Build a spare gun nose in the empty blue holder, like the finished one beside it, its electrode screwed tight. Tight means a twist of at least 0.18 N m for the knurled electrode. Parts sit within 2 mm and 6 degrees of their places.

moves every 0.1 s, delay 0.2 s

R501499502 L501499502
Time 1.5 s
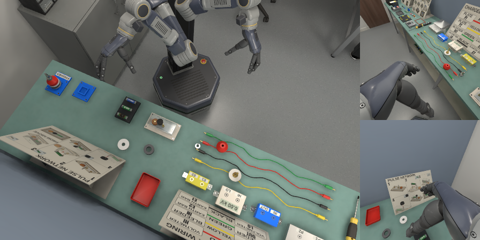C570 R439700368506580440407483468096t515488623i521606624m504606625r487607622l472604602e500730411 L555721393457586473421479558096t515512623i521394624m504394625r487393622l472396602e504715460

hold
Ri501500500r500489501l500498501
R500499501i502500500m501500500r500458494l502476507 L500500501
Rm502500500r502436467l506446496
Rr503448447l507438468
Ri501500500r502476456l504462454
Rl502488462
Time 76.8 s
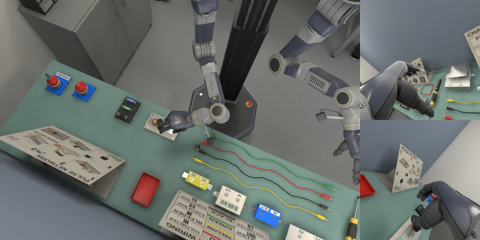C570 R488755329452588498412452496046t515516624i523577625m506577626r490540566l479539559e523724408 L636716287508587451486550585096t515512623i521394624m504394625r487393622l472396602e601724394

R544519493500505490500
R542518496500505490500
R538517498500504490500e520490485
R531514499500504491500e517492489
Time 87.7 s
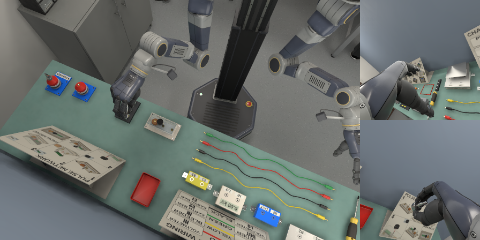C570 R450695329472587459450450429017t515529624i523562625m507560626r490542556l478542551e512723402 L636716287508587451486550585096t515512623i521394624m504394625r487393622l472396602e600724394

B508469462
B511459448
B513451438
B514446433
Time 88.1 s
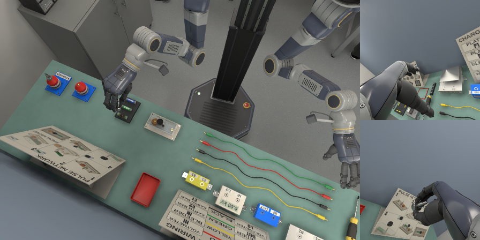C570 R434695339468587462445450433017t515529624i523562625m507560626r490542556l478542551e497723408 L615716281503587450493550586096t515512623i521394624m504394625r487393622l472396602e584724391

L501499503500500500500 B513445432
L504499503 B512448434
B511454441
B510462453
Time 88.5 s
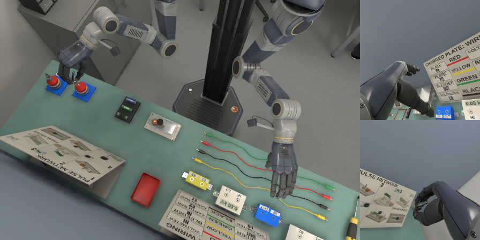C570 R391696369462587469432451446017t515529624i523562625m507560626r490542556l478542551e470723425 L558716276494587451511550586096t515512623i521394624m504394625r487393622l472396602e551724390

B507473467
B504487482
R506497498500500501500
R507497498
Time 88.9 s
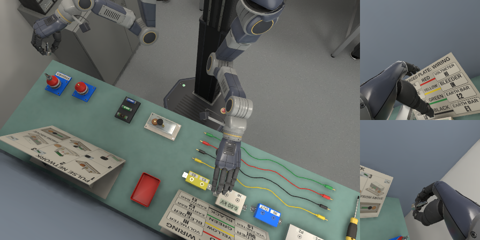C570 R369696394458587474425451455017t515529624i523562625m507560626r490542556l478542551e457723436 L522715280488587451522550584096t515512623i521394624m504394625r487393622l472396602e534724392

hold
hold
hold
hold
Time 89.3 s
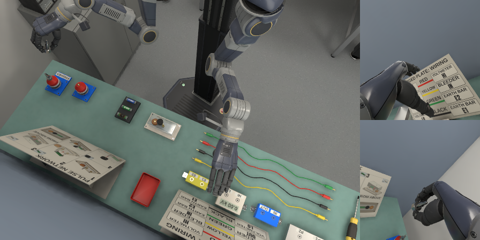C570 R372695393457586474426450455017t515529624i523562625m507560626r490542556l478542551e458724436 L525716279487587452522550584096t515512623i521394624m504394625r487393622l472396602e534724391

hold
hold
hold
R502500500500499500500
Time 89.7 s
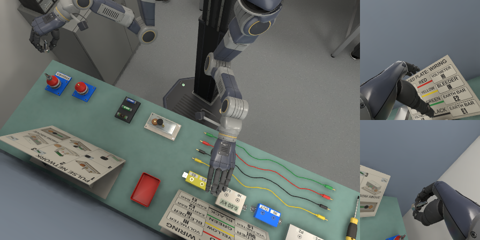C570 R370696394457587474426450455017t515529624i523562625m507560626r490542556l478542551e458724436 L523716280488587452522550584096t515512623i521394624m504394625r487393622l472396602e534724392

R500506500501496499500
R499513499501491498500
R499520497502486497500
R499524497503483496500
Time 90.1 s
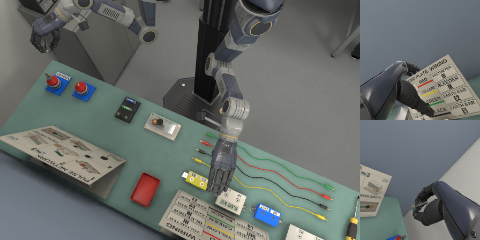C570 R371697393459587473427451452017t515529624i523562625m507560626r490542556l478542551e458724436 L523716279487587452522550584096t515512623i521394624m504394625r487393622l472396602e534724392

R500526497504482496500
R500526497504482496500
R499527498504482497500
R499527499504482497500t502514497i500492498m499495498
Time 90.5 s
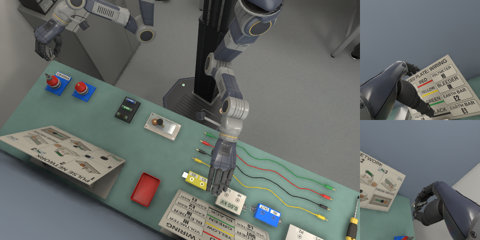C570 R370709391472591469440458432017t515529624i523562625m507560626r490542556l478542551e455723437 L523716279487587452522550584096t515512623i521394624m504394625r487393622l472396602e534724392

R499528500504482497500
R499528500504482498500
R500528501505482498500
R500528502505482498500
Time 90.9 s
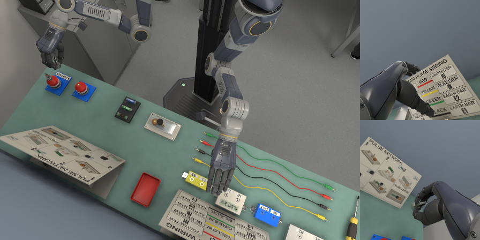C570 R370721390485594469459465416017t515529625i524562626m506560626r490542556l478542551e450722437 L523716279487587452522550584096t515512623i521394624m504394625r487393622l472396602e534724392

R499529504505483498500
R499530505506483499500
R499529506506482500500
R499529507507482500500
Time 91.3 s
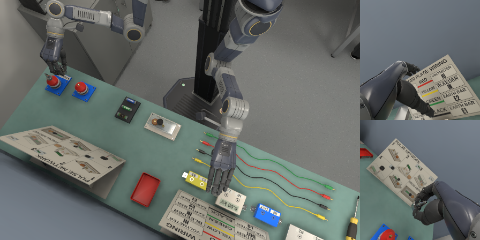C570 R370734391495596473482473405017t515529625i525562626m506560626r490542556l478542551e443720436 L523716279487587452522550584096t515512623i521394624m504394625r487393622l472396602e534724392

R499529508507483500500
R499530508507483500500
R500530507508483501500
R500530507508483502500
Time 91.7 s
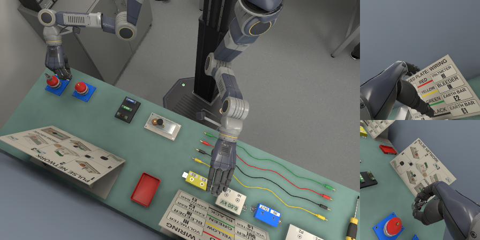C570 R369746394501598481505481402017t515529625i525562626m506560626r490542556l478542551e437717436 L523716279487587452522550584096t515512623i521394624m504394625r487393622l472396602e534724392

R500528506507485503500
R501525504507486503500
R501521502506488502500
R501516501504491502500
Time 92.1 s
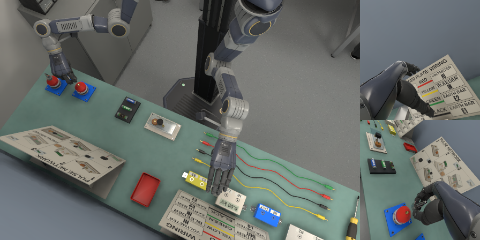C570 R369761398502600494532494406017t515529625i525562626m506560626r490542556l478542551e429713437 L523716279487587452522550584096t515512623i521394624m504394625r487393622l472396602e534724392

R501508500502496502500t502513496i498491497
R502501501501499501500
hold
hold
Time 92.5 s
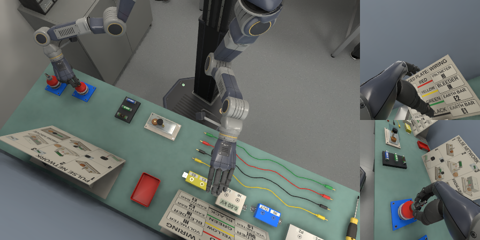C570 R369768398500600500543500410017t516529625i524562626m506560626r490542556l478542551e428712437 L523716279487587452522550584096t515512623i521394624m504394625r487393622l472396602e534724392

R499503498
R498507496
R498507497
R500505499500500500500
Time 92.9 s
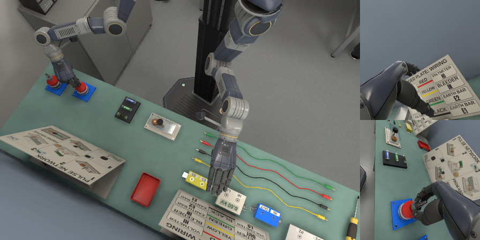C570 R368769398500600500543500410017t516529624i524562626m506560626r490542556l478542551e427711436 L523716280487587452522550584096t515512623i521394624m504394625r487393622l472396602e534724392

R501504501
R501503501
R501502501
R501501500
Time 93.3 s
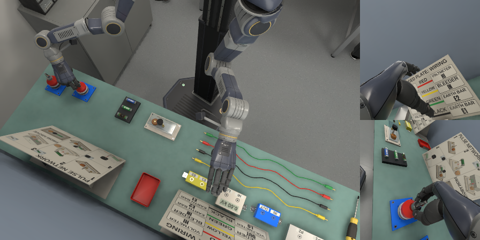C570 R368771397500600500543500410017t516529624i524562626m506560626r490542556l478542551e426711436 L523716279487587452522550584096t515512623i521394624m504394625r487393622l472396602e534724392

hold
hold
hold
R501500500500523500500
R501500500500546500500
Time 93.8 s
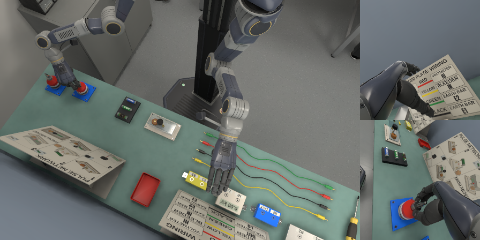C570 R368772397500600500543500410017t516529624i524562625m506559625r490542556l478542551e426710436 L523716280487587452522550584096t515512623i521394624m504394625r487393622l472396602e534724392

R502500502500555500500
R502500501500555500500
R502500500500552500500
R502500500500549501500e540511505
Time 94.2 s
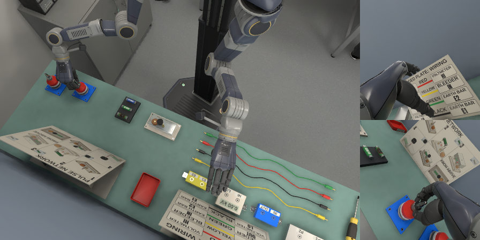C570 R368772397501600500480500402017t515529624i524562625m506559625r490542556l478542551e447722439 L523716280487587452522550584096t515512623i521394624m504394625r487393622l472396602e534724392

R501500500500546501500
R501500500500543500500
R501500500500542500500
R501500499500541501500m500497499
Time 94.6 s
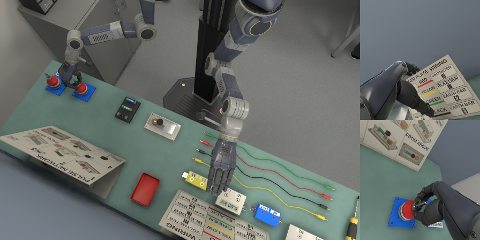C570 R368772397500600500421500439017t515529624i524561625m506559625r490542556l478542551e460725441 L523716279487587452522550584096t515512623i521394624m504394625r487393622l472396602e534724391

R501500499500541501500
R501500499500543500500
R501500499500547500500
R501500499501552500500
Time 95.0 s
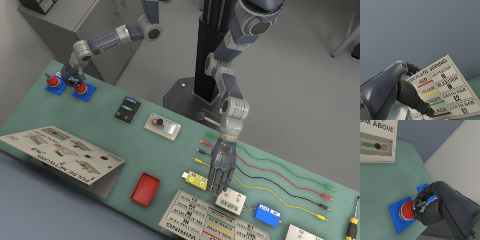C570 R368772397500600500400500496017t514529624i524561625m506559625r490542556l478542551e462725438 L523716280487587452522550584096t515512623i521394624m504394625r487393622l472396602e534724391

R500500499501555500500
R500500500500555500500
R500500500500556500500t505514496m500496499
R500500500501551500500
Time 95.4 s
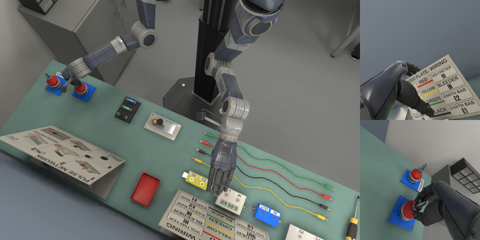C570 R368772397500600500426500567017t514528624i524561625m506560625r490542556l478542551e453717421 L523716279487587452522550584096t515512623i521394624m504394625r487393622l472396602e534724391

R500499500501530500500
R500500501500510500500
hold
R501500501
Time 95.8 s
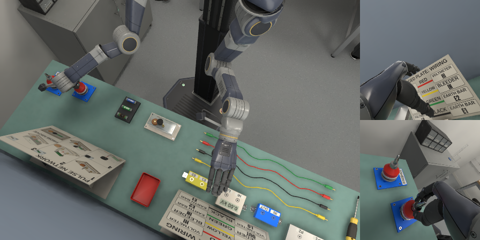C570 R368772397500600501474499596017t515529624i524561625m506560626r490542556l478542551e442707411 L523716279487587452522550584096t515512623i521394624m504394625r487393622l472396602e534724392

hold
R501500500500501500500t502506499i499496499m500498499
R503500502t499500500i499500500m500501500
R503501502499487499500t500498500i500502500m500502500
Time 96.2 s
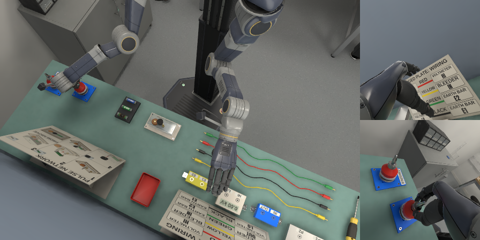C570 R368772397500600501474499597017t515529624i524562625m506560626r490542556l478542551e441707411 L523716280487587452522550584096t515512623i521394624m504394625r487393622l472396602e534724392

R502501502499464499500t500497500i500503500m500503500
R502499501500450500500t501497500i500504500m500504500
R502498501500446500500t500497500i500504500m500507500r500499502l500499502
R501499501499445500500t500499500m500507500r500499504l500499503
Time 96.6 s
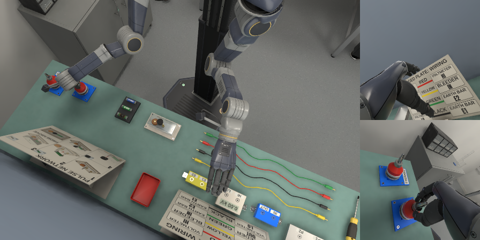C570 R369773397501600500443500582023t515526624i524565626m506563626r490542556l478542551e453717421 L523716279487587452522550584096t515512623i521394624m504394625r487393622l472396602e534724392

R501500500499444500500t500501500m500504499r500497505l501498506
R500499501500447500500m500501499r500499506
R500499501500451501500m500499500l500500503e504506531
R500500501499454500500m500499500r500501503l500500502e497504527
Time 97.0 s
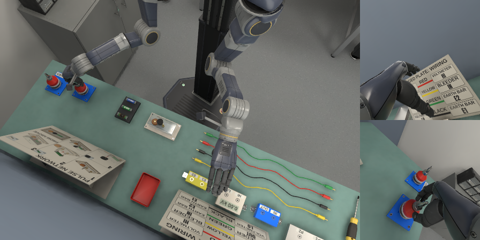C570 R369772397501600500401501514029t515525624i524568626m506570625r490540561l478540555e462725438 L523716280487587452522550584096t515512623i521394624m504394625r487393622l472396602e534724391

R501501501499456499500r500500502l500500502e491502519
R500500501499456500500r500500502e485500512
R500500501499454500500e476497511
R500500502499452499500l500499501
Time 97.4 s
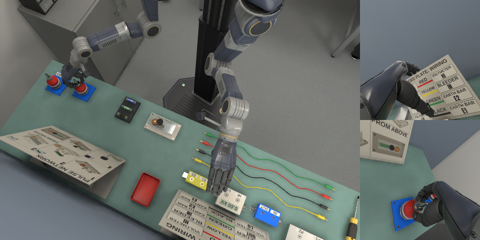C570 R369772397501600501411501455028t515525624i524568626m506569625r490540564l478540558e460726446 L523716279487587452522550584096t515512623i521394624m504394625r487393622l472396602e534724391

R499500503500449499500
R500500502500447499500e451484499
R500500502499445499500
R499499503499445499500
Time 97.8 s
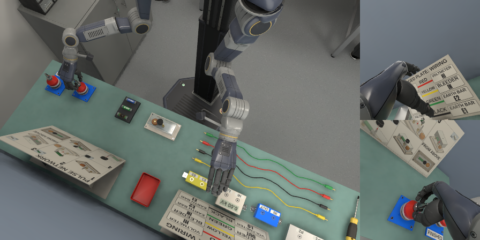C570 R369772397499600501472501404028t515525624i524568626m506569625r490540566l478539560e443722448 L523716280487587452522550584096t515512623i521394624m504394625r487393622l472396602e534724392

R500498502500457499500
R500497502500479499500
hold
hold
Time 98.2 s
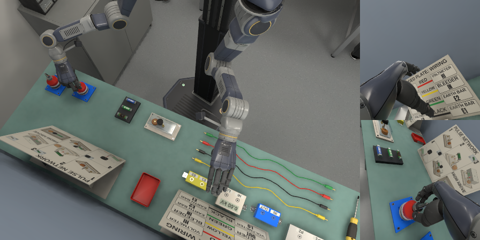C570 R369772397499600500540500408028t515525625i524568626m506569625r490540566l478539560e425712446 L523716279487587452522550584096t515512623i521394624m504394625r487393622l472396602e534724392

R502499502
Rt500505500i500494500m500495500
R501500501500499500500
R501499501500498500500t500505500i500494500m500495500
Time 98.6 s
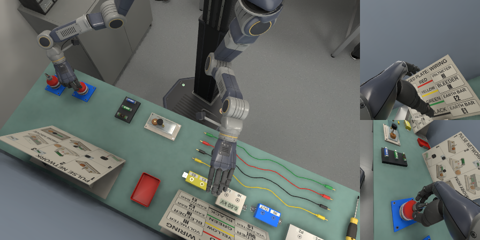C570 R369772398500600500541500409028t515525624i524568626m506569625r490540566l478539560e425712446 L523716280487587452522550584096t515512623i521394624m504394625r487393622l472396602e534724392

R501499500t500502500i500499500m500499500
Rt500506498i499497499m500498499r500500499l501501499
Rt501511497i499495498m500496498r500500497l501500497
R501499500500512500500t501514496i499494498m500495498
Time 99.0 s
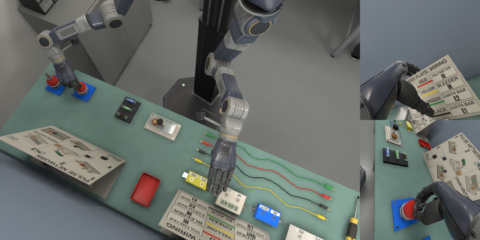C570 R369772398500600500542500409021t515528625i524563626m506564626r490540566l478539560e425711446 L523716280487587452522550584096t515512623i521394624m504394625r487393622l472396602e534724392

R501499500500534500500r500500497l501500497
R502499501500550500500i499493498m500494498r500500497l501501497
R502499501500555500500
R501499500500555501500r500500497l500500498
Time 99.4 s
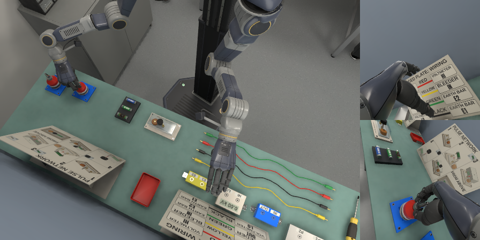C570 R369772397501600500511500401018t514530624i524562625m506564625r490540562l479539556e437719448 L523716279488587452522550584096t515512623i521394624m504394625r487393622l472396602e534724392

R501499500500552501500r500500497l500500498
R501498500500550500500e536508495
R501498500500547500500e527504489
R501499500501545501500t503513497m499494498r500501498l500501498e519502488
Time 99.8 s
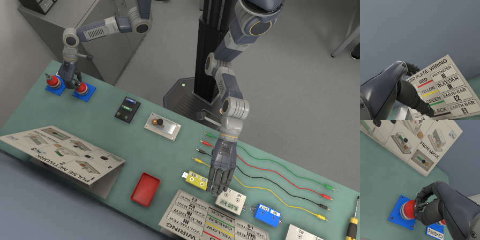C570 R369772398501600500436500423018t514530624i524562625m507564625r490540559l479540553e456725448 L523716279487587452522550584096t515512623i521394624m504394625r487393622l472396602e534724392

R500499500501544501500e511500486
R501499500501544501500
R501499500501546500500r499501499l500501499
R500499500500550500500
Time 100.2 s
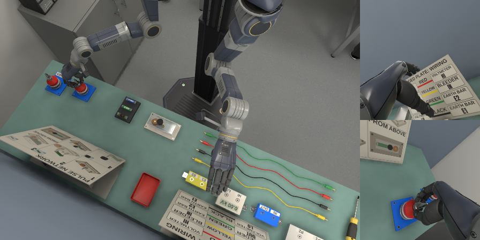C570 R369772398500600500402500480018t515530624i524562625m506563625r491541557l479541551e462725443 L523716279487587452522550584096t515512623i521394624m504394625r487393622l472396602e534724391

R500499500500554500500
R500499500501556500500r500502499
R501499500501556500500
R501499501500556500500
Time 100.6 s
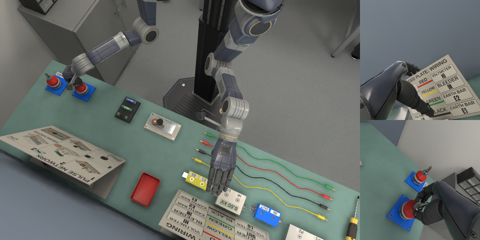C570 R369772398500600499416500554018t515530624i524562625m506563625r490542556l478542551e454721428 L523716279487587452522550584096t515512623i521394624m504394625r487393622l472396602e534724392

R501498501500547500500t502511497i498494498m500495498
R502498501501525499500t502510497m500496498
Rt502509498i499495499
hold
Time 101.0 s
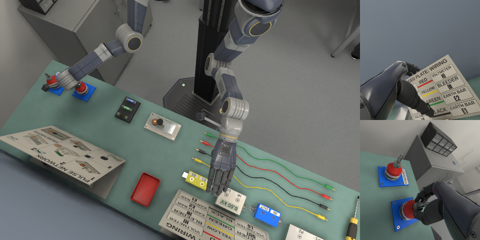C570 R369772397500600500473500596018t515530624i524562625m506563625r490543555l478542551e441709414 L523716279487587452522550584096t515512623i521394624m504394625r487393622l472396602e534724392

hold
hold
R500499500500501500500t501508498m500497499
R500499500500498500500t500503499i499498499m500499499
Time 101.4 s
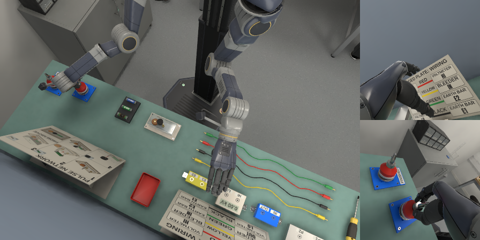C570 R369772398500600500474500597018t516530625i524562626m506563625r490543555l478542551e441709414 L523716280487587452522550584096t515512623i521394624m504394625r487393622l472396602e534724392

R500499501499478500500t500499500i500501500m500501500
R501499501499457500500t500498500i500502500m500502500
R502498501500447500500t500497500i500503500m500503500
R502499501500445500500t500496500i500505500m500504500
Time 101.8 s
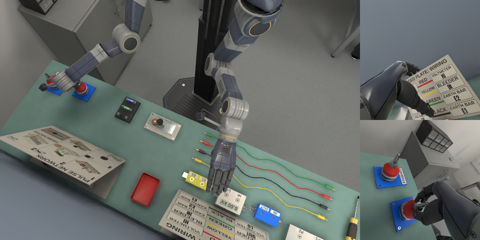C570 R368772397501600500462500593020t516529625i524563626m506564625r490543555l478542551e444712417 L523716279487587452522550584096t515512623i521394624m504394625r487393622l472396602e534724392

R501500500500444500500m500502500
R500500500499445500500t500499500i500504500r500499501l500499501
R500499500499449501500i500501500r500499502
R500499501499452501500t499501500m500501500r500499505l500499504e505505528
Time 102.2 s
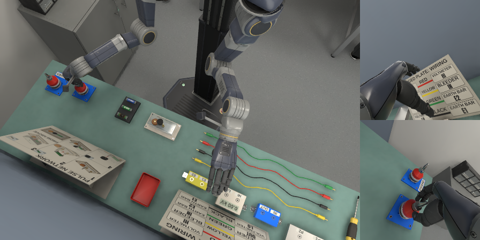C570 R369772397501600501403501526028t516524625i524568626m506568625r490543555l478542551e459724438 L523716280487587452522550584096t515512623i521394624m504394625r487393622l472396602e534724391

R501500500499454500500r500497505l500499504e495502523
R501500501499456500500r500498506l501499506e489500517
R500500501499456500500r500500504e482498513
R500500501499454499500r500501503l501499504
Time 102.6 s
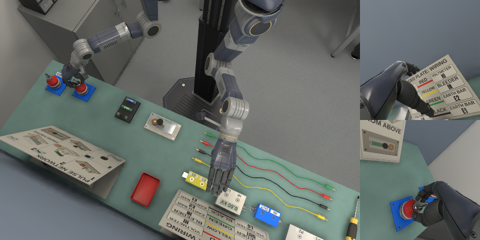C570 R369772397501600501407501464028t515525625i524569626m506568625r490541560l478540554e460726447 L523716279487587452522550584096t515512623i521394624m504394625r487393622l472396602e534724391

R499500501499453499500r500500502l500500502
R499499501499450499500r500500502
R500499502499447499500
R500499502499445499500r500500501
